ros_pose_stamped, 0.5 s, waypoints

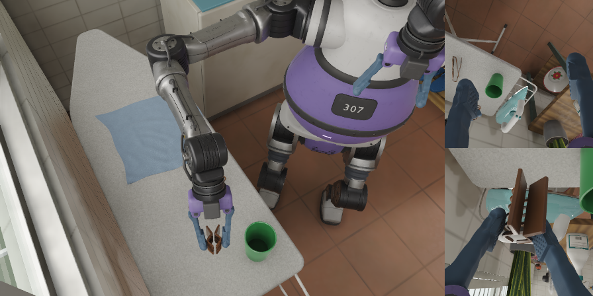R 656 -279 1048, 52 21 -83, -37 93 -1, 30. L 377 -10 1295, 0 0 -100, 0 100 0, 100. Camera 891 -199 1829, -51 -13 -85, -25 97 0
right_pose: {position: {x: 0.6563, y: -0.2792, z: 1.0483}, orientation: {x: -0.183, y: 0.938, z: 0.053, w: 0.290}}
right_gripper: {position: 0.0304}
left_pose: {position: {x: 0.3768, y: -0.0099, z: 1.2947}, orientation: {x: 0.000, y: -1.000, z: 0.001, w: 0.001}}
left_gripper: {position: 0.1000}

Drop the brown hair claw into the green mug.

right_pose: {position: {x: 0.6139, y: -0.1870, z: 1.0497}, orientation: {x: -0.184, y: 0.938, z: 0.055, w: 0.289}}
right_gripper: {position: 0.0153}
left_pose: {position: {x: 0.3766, y: -0.0098, z: 1.2949}, orientation: {x: 0.000, y: -1.000, z: 0.001, w: 0.001}}
